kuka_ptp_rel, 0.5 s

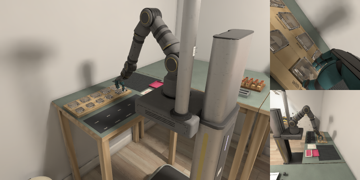R joints 7 37 6 122 18 -19 -25, 497 -15 39, 2 -10 -99, 100 0 2, 36, tips 14 14 104, 17 62 105, 3 63 105. Torso joints 595. Base. Camera -368 748 584, 62 -65 -44, -73 -68 -2

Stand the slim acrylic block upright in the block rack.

PTP_REL {A1 6.47, A2 2.04, A3 4.73, A4 -0.81, A5 -5.98, A6 -0.06, A7 3.47}
GRIP(21.4)
